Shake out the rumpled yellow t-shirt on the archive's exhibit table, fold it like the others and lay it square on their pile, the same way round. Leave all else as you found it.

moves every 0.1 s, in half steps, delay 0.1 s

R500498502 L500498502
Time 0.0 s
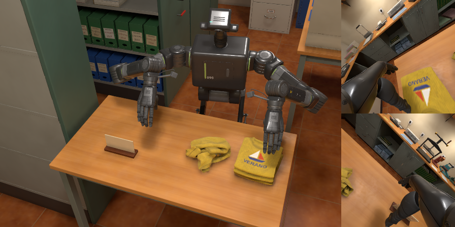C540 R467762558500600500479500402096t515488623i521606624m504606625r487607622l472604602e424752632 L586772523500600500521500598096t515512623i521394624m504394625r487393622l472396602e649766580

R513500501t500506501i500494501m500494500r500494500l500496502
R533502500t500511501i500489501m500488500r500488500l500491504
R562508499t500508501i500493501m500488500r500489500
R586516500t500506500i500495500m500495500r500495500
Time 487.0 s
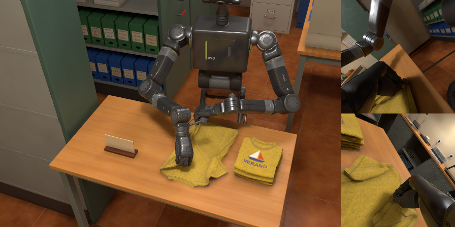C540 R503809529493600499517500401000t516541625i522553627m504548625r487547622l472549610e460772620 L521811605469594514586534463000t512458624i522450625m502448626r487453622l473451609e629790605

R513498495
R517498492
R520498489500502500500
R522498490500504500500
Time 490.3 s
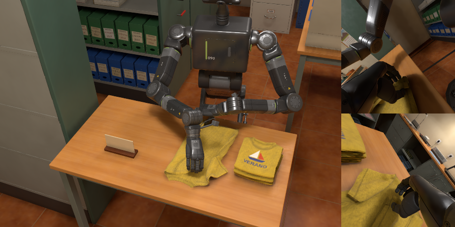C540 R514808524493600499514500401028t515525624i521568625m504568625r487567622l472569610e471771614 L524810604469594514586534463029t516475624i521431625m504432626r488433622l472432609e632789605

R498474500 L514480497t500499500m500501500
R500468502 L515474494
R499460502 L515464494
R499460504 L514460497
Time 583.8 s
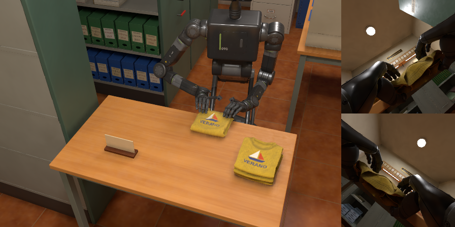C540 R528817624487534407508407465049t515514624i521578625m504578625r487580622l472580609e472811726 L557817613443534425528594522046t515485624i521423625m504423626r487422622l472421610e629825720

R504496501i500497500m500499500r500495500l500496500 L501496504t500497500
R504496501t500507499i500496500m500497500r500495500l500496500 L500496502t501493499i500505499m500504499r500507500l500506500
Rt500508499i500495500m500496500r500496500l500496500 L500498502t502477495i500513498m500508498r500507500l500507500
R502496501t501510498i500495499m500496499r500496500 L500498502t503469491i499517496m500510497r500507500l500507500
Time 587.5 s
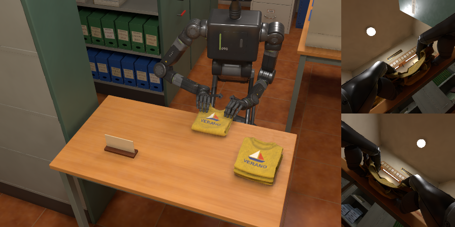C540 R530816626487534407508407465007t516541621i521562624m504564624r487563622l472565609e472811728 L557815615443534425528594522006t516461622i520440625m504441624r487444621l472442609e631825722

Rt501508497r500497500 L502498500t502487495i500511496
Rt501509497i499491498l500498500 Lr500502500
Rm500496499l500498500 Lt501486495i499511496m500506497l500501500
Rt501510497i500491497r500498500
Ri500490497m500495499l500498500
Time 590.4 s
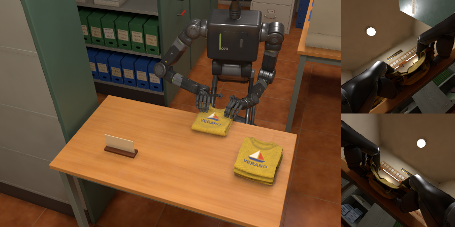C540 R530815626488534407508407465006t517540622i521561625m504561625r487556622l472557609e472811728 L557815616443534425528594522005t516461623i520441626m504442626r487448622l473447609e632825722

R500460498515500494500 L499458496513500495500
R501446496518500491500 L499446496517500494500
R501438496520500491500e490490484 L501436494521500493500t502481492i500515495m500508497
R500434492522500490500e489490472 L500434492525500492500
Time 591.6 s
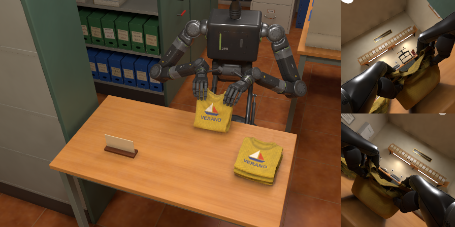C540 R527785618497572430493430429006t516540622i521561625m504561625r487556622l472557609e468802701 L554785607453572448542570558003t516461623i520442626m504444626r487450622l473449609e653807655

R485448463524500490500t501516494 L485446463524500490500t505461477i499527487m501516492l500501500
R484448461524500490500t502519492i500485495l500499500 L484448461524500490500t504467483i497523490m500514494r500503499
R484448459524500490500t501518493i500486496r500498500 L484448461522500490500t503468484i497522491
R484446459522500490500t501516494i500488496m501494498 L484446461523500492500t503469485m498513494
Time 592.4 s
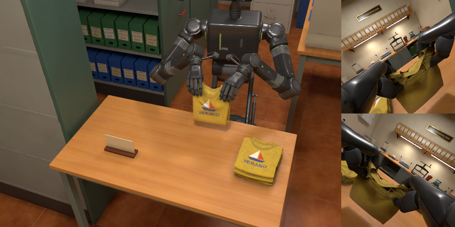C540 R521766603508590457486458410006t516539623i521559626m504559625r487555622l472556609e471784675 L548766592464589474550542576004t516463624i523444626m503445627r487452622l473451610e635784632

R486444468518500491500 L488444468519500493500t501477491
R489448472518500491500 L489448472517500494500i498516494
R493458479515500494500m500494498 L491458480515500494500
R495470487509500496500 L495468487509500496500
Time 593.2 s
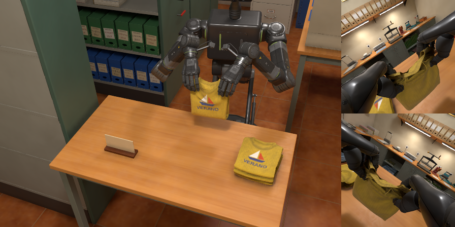C540 R518753596514595472484474405006t516539623i521559625m504559625r487554622l472555609e474773665 L545753585470595490552525581004t516463625i521444627m504445627r487452622l473451610e626769626

Rr500499500
hold
hold
R501496506 L501496504
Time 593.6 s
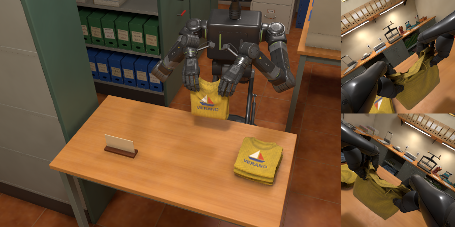C540 R518754596514595472483474405006t516538623i521559625m504559625r487554622l472555609e474773666 L545753585470595490552525581004t516463625i521444627m504445627r487452622l473451610e626769626

L501496506
hold
R500496502
hold
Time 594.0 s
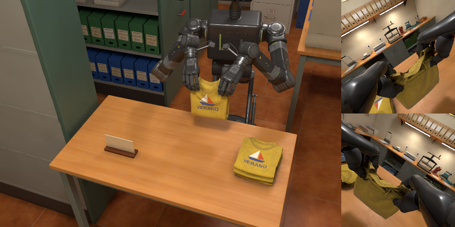C540 R518753596514595472483474405006t516538623i521559625m504559625r487554622l472555609e474773666 L545753585470595489552525581004t516463625i521444627m504445627r487452622l473451610e626769626

hold
hold
hold
hold
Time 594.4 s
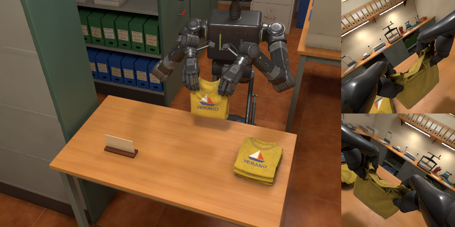C540 R518753596514595472483474405006t516538623i521559625m504559625r487554622l472555609e474773666 L545753585470595490552525581004t516463625i521444627m504445627r487452622l473451610e626769626

hold
hold
hold
hold
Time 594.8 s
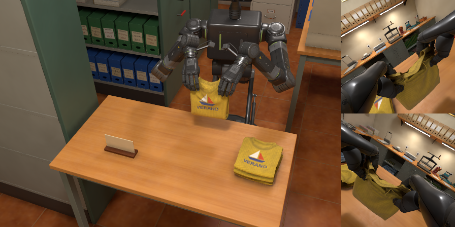C540 R518753596514595472483474405006t516538623i521559625m504559625r487554622l472555609e474773666 L545753585470595490552525581004t516463625i521444627m504445627r487452622l473451610e626769626

hold
hold
hold
hold
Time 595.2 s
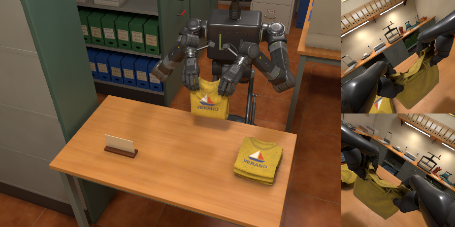C540 R518753596514595472483474405006t516538623i521559625m504559625r487554622l472555609e474773666 L545753585470595490552525581004t516463625i521444627m504445627r487452622l473451610e626769626

hold
hold
B503502500
B512509500
B523518500
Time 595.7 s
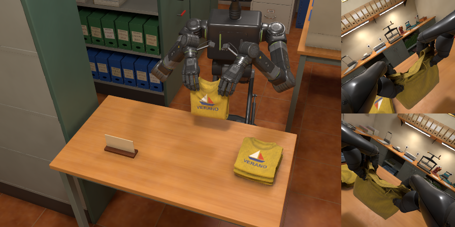C540 R518753595515595471483474405006t516538623i521559625m504559625r487554622l472555609e475773663 L545752584470595489552526581004t516463625i521444627m504445627r487452622l473451610e627769623

B533526500
B540532500
B546536500
B549538500
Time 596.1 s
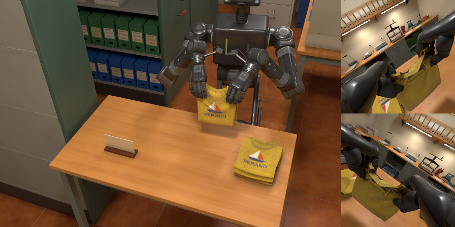C540 R527753578514595472483474405006t516538623i521559625m504559625r487554622l472555609e482773650 L554753567470595490552525581004t516463625i521444627m504445627r487452622l473451609e634769611

B548538500
B544535500
B538530500
B530523500
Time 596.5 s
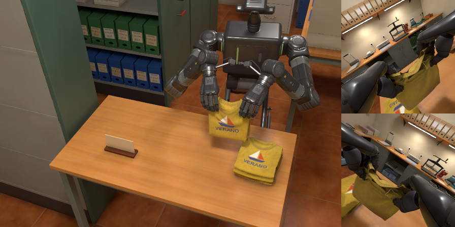C540 R537754555514595472483475405006t516538623i521559625m504559625r487554622l472555609e492773628 L565753544470595490552525581004t516463625i521444627m504445627r487452622l473451609e644769588

B519515500
hold
hold
hold
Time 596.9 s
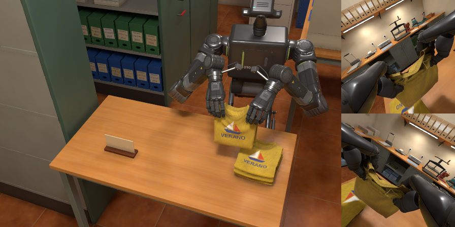C540 R541753548514595472483474405006t516538623i521559625m504559625r487554622l472555609e497773618 L569753538470595490552525581004t516463625i521444627m504445627r487452622l473451610e649769578

hold
hold
hold
hold
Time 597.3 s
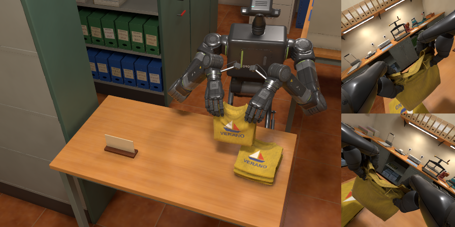C540 R541753548514595472483474405006t516538623i521559625m504559625r487554622l472555609e497773618 L568753538470595490552525581004t516463625i521444627m504445627r487452622l473451609e649769578

hold
hold
hold
hold
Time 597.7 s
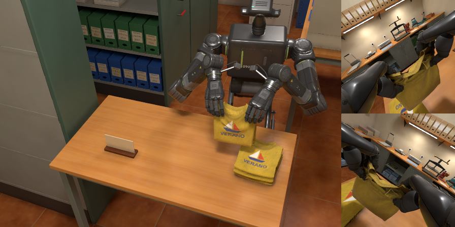C540 R541753549514595472483474405006t516538623i521559625m504559625r487554622l472555609e497773618 L568753538470595489552525581004t516463625i521444627m504445627r487452622l473451609e649769578

hold
hold
hold
hold
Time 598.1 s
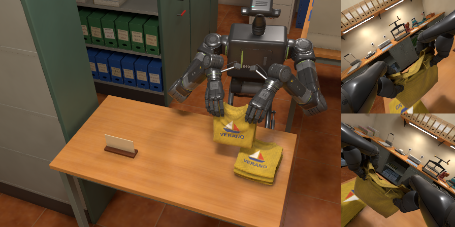C540 R541753548514595472483474405006t516538623i521559625m504559625r487554622l472555609e497773618 L568753538470595490552525581004t516463625i521444627m504445627r487452622l473451609e649769578

hold
hold
R507498496 L505498495
R512498489 L511498487
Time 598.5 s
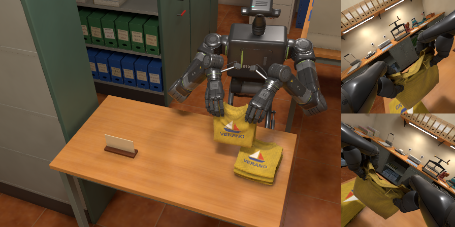C540 R541753548514595472483474405006t516538623i521559625m504559625r487554622l472555609e498773618 L568753537470595490552525581004t516463625i521444627m504445627r487452622l473451609e649769578

R519498477 L519498475
R523498468500502500500 L525498467500502500500
R528498462 L527498460
R529498460500502500500 L528498456500502500500
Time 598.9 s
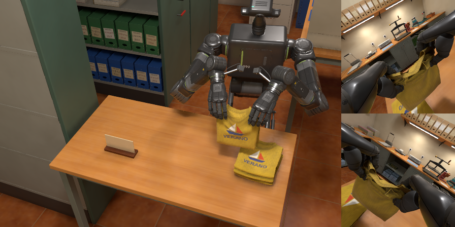C540 R545753542514595472483475405006t516538623i521559625m504559625r487554622l472555609e501771614 L572753531470595490553525581004t516463625i521444627m504445627r487452622l473451610e652768578

R527500460500502500500 L526500457
R525500461 L525500457498502500500
R524502461498504500500 L521502458499502502500
R521500460 L521502458
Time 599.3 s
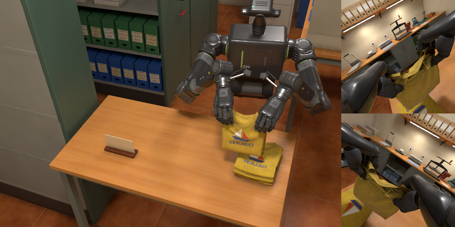C540 R550754534514595472481475405006t516538623i521559625m504559625r487554622l472555609e507769610 L577754522470595490554526580004t516463625i521444627m504445627r487452622l473451610e654767577

R519502460 L519502458500502500500
R519502458500502500500 L518502456
R517506459 L516506457500502500500
R515510461 L514510457t502474489i499517493m501510495
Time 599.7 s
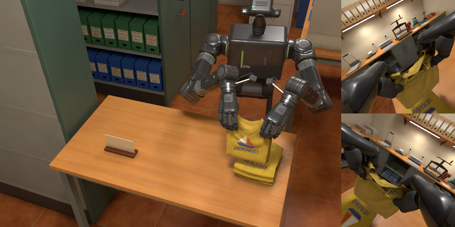C540 R553755527513595472480475405006t516538623i521559625m504559625r487554622l472555609e511768608 L580755514470595491555525580004t516463625i521444627m504445627r487452622l473451610e654766577

R513514462498502500500 L512514458t502476491i499516494
R513516460 L510516458498502500500
R511520460 L509520461
R510520465 L510520465
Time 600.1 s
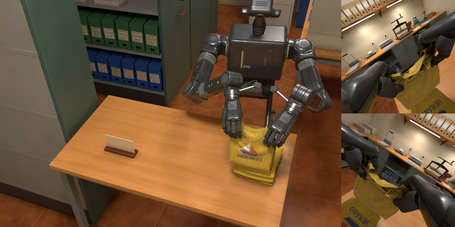C540 R556759517513595472479475406006t516538623i521559625m504559625r487554622l472555609e517766605 L583759505469595491556526579004t516464625i522444627m505445627r487452622l473451610e653764576

R506516472500502500500t502521491i500486495m501493497 L506516472500500500500t502473489i498517493
R504510483t501518493i500488496m501494498 L504510481t501476490i498515494
R502504491 L502504491
hold
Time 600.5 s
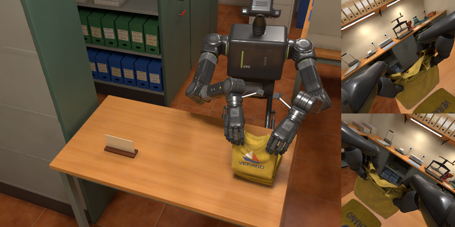C540 R557762513513595472478475406006t516538623i521559626m504559626r487554622l472555609e519766604 L584762500469595491556526579004t516464625i520444627m505445627r487452622l473451610e652763576

Rl500499500
hold
Rr500498500
hold
hold
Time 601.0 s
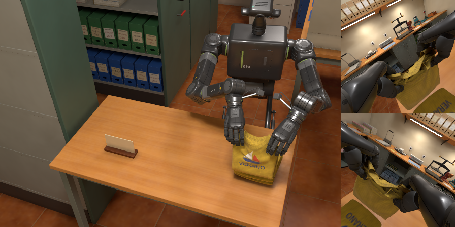C540 R557762513513595472478475406006t516538623i521559626m504559626r487553622l472554609e519766604 L584762500469595491556526579004t516464625i520444627m505445627r487452622l473451609e652763576

Rr500499499 L499496504
hold
Ri499487495
L499498502
hold
Rt501519493
hold
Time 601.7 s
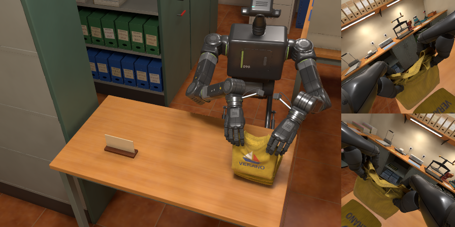C540 R557762513513595472478475406006t516538624i521559626m504559626r487553622l472554609e519766604 L584762500469595491556526579004t516464625i520444627m505445627r487452622l473451609e652763576

hold
R499504506498500500500m500493497 L499502504500502500500
R500512508t501519492 L499510506498502500500
R501520512496502501500 L500520510496502501500
R502522516495504503500 L501524514495502503500
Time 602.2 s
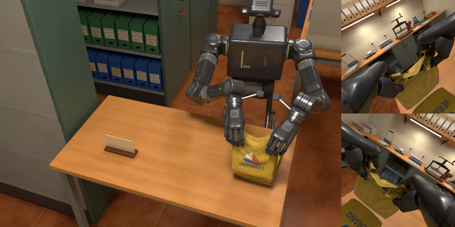C540 R557764514512595470478474406006t516538624i521559626m504559626r487553622l472554609e519768605 L583764501469595490557527578004t516464625i520444627m505445627r487452622l473451609e653766577

R506522523491502504500 L505520521493502504500
R509514529489500505500 L509516529489500505500
R514508534489498505500 L515510536489500505500
R515506537489498507500e485522516 L518508539489498507500
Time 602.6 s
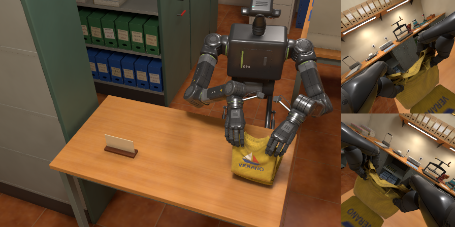C540 R558767517509593465478468408005t516538624i521559626m504559626r487553622l472554609e517773608 L585767504466593485556532576004t516463625i520444627m505445627r487452622l473451610e657772579

R518506539489498507500e485522516 L518506541489498507500i500516494
R520508538489498505500e487524515 L518506541489498507500
R517510537489498505500 L518508539489500505500
R517512535489498505500 L517512537489500505500
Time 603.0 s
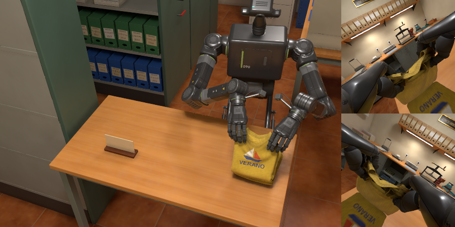C540 R562769524506590458481460411005t516539624i521559626m504559626r487553622l472554609e514778611 L588769512463590478554541574004t516463625i522444627m505445627r487452622l473451609e664781583

R514514534489500505500 L515516536489500505500
R514518534489500505500 L515518536489498505500
R514520534489498507500 L514518534489500505500
R514520532489498507500 L514522534489500505500
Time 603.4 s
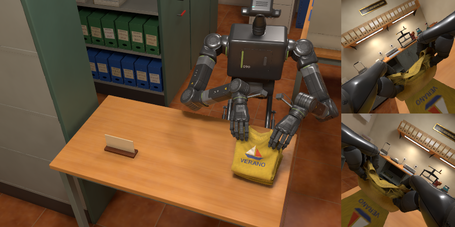C540 R565773531503587450483451414005t516539623i521559626m504559626r487553622l472554609e512785615 L591773519460586470551549570004t516463625i522444627m505445627r487452622l473451609e672790590

R514524532489498505500 L514524532489500505500
R513524530489498505500 L513524530489498505500
R513526528489498505500 L513524528489498505500
R512524526489498505500 L511526528489498505500
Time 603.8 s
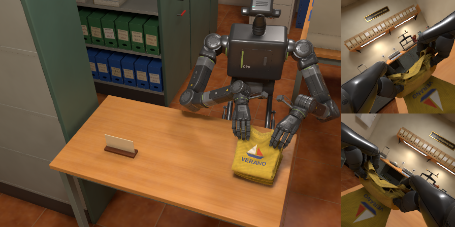C540 R567777535501583445486445417005t516539623i521559626m504559626r487553622l472554609e511789618 L594777523457583464550555567004t516463625i522444627m505445627r487452622l473451609e676795596

R510526524491498504500 L511528528491500504500
R510528524491498504500e491520523 L510528526491500504500
R510530522491500504500e491518523 L510528524491498504500
R509528520490500502500 L507528521491498504500
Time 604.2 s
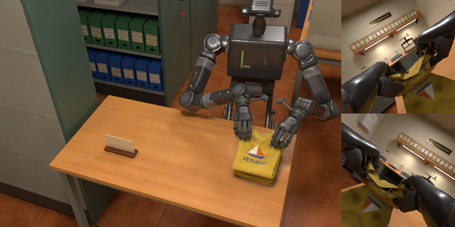C540 R570783540499579438489439422005t516539623i521559626m504559626r487553622l472554609e510795624 L596783528455578457547562563004t516463625i522444627m505445627r487452622l473451609e681803605

R506522515492498502500 L506522517493498504500
R505516511 L505516511
R501506506499500502500 L502506508498500500500
hold
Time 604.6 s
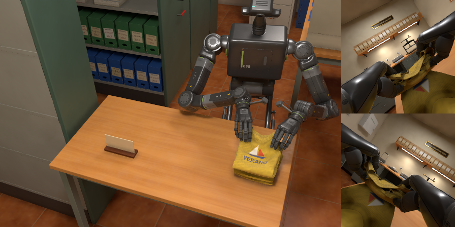C540 R571787542498577436490436424005t516539623i521559626m504559626r487553622l472554609e509797627 L597787530454576454545564562004t516463625i522444627m505445627r487452622l473451610e682806610

hold
R499498502
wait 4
R497498503
hold
hold
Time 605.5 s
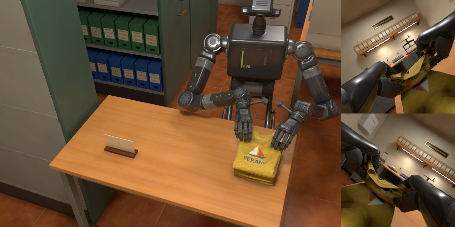C540 R570787542498577436490436424005t516539623i521559626m504559626r487553622l472554609e509797627 L597787531454576454545564562004t516463625i522444627m505445627r487452622l473451609e682806610

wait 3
R500500502498500500500 L500500502498500500500
R501504504 L501504504
R502508508496500501500 L502510508496500501500
R504512509496498501500 L502512510
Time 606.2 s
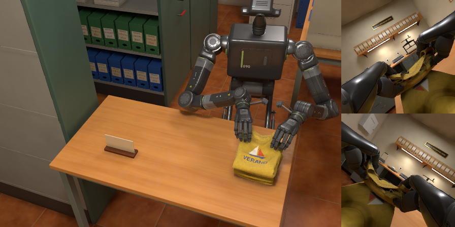C540 R570787542497576435490436424005t516539623i521559626m504559626r487553622l472554609e509798627 L598787531454576454545565561004t516463625i522444627m505445627r487452622l473451609e683806611

R505514511496498501500 L505514511494498501500
R505516511496498501500 L505514513495498503500
R503516514494500501500 L503516514
R503516514 L503514514496500501500
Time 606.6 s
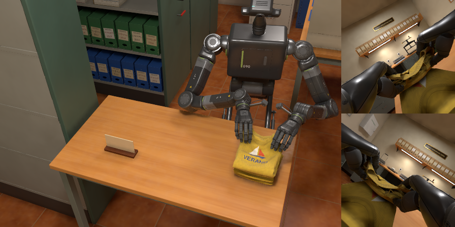C540 R571791544498574433491433426005t517539623i521559626m504559626r487553622l472554609e509800630 L598791533453574451544567559004t516463625i522444627m505445627r487452622l473451609e684809616

R505516513496500501500 L505514513496500501500
R505514511 L506516515496498501500
R505516513498498500500t501520492i499485495 L505514513
R504520516t501519492i499486495 L501512514
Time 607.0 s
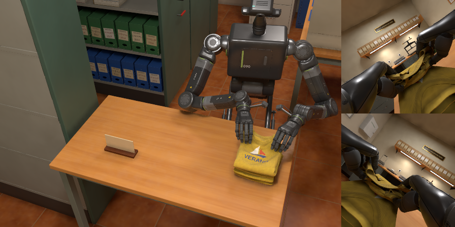C540 R572793545497572431492431428005t517539623i521559626m504559626r487553622l472554609e509801632 L600794534453572449543569558004t516463625i522444627m505445627r487452622l473451609e685811621

R495496505500500500500t501518493 L495494503 B500500500
L494490499
hold
hold
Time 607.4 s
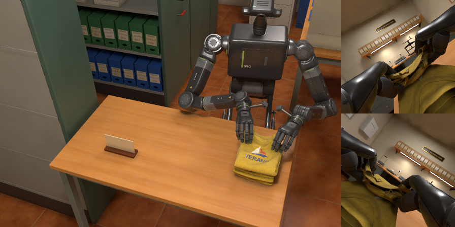C540 R572792545497572430492430429005t517539623i522560626m504559626r487553622l472554609e509802632 L600794535453572449543569558004t516463625i522444627m505445627r487452622l473451610e685811620

hold
R497498503500500500500
R499498502e496492493
Re491484488
Re488478486 L499496502
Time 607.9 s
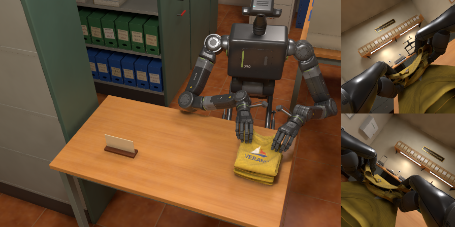C540 R572792545497572431492431428005t517539623i522560626m504559626r487553622l472554609e508800631 L600795535453572449543569558004t516463625i522444627m505445627r487452622l473451610e685811620

hold
R500498502
R499498502
hold
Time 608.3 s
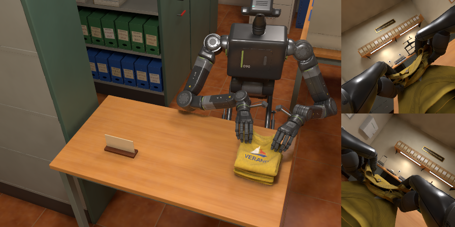C540 R572792545497572431492430429005t517539623i522560626m504559626r487553622l472554609e507799630 L600794535453572449543569558004t516463625i522444627m505445627r487452622l473451609e685811620

hold
R500498502e489482488
Re475458475
Re469440466
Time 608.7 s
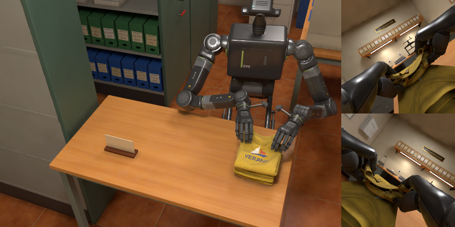C540 R572792545497572430492430429005t517539623i522560626m504559626r487553622l472554609e505795627 L600794535453572449543569558004t516463625i522444627m505445627r487452622l473451610e685811620

Re471432466
Rt501519492e476432467
Rt501518493e479430466
Re485438471
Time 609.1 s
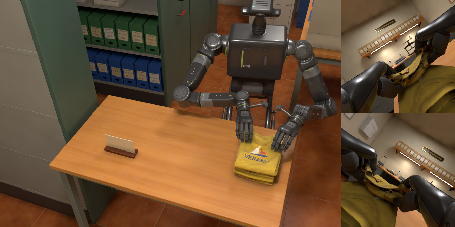C540 R572792545497572430492430429005t517539623i522560626m504559626r487553622l472554609e500782621 L600794535453572449543569558004t516463625i522444627m505445627r487452622l473451609e685811620

hold
hold
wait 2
R501500504
R501500506 L501500504
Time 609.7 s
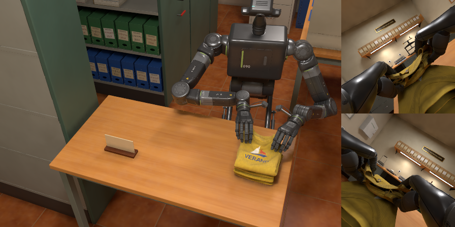C540 R572792545497572431492431428005t517539623i522560626m504559626r487553622l472554609e499778619 L600794535453572449543569558004t516463625i522444627m505445627r487452622l473451609e685811620

R502504508 L501500506
R502506510 L502502508
R503508512 L502502510500502500500
R503506512 L502502510
